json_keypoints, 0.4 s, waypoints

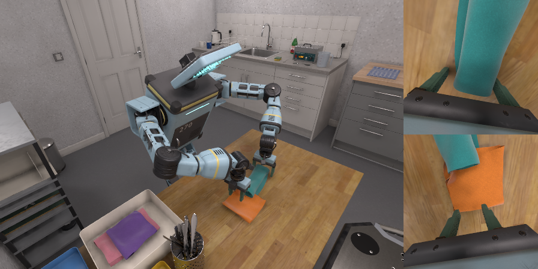R 505 -107 837, -1 0 -100, 100 8 -1, 49. L 472 196 766, -1 0 -100, -99 -17 1, 98. Base. Camera 917 -710 1651, -61 58 -54, 71 70 -4
{"right": {"points": [505.9, -106.8, 957.4, 470.5, -109.9, 837.7, 539.5, -104.5, 837.2]}, "left": {"points": [473.5, 196.1, 885.7, 414.5, 186.2, 766.2, 530.5, 205.9, 765.2]}, "base": [0.0, 0.0, 0.000]}

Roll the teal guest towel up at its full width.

{"right": {"points": [506.1, -106.9, 957.5, 470.6, -109.9, 837.7, 539.7, -104.5, 837.2]}, "left": {"points": [484.8, 198.8, 885.7, 428.8, 189.4, 766.1, 538.9, 208.2, 765.2]}, "base": [-0.1, 0.0, 0.000]}
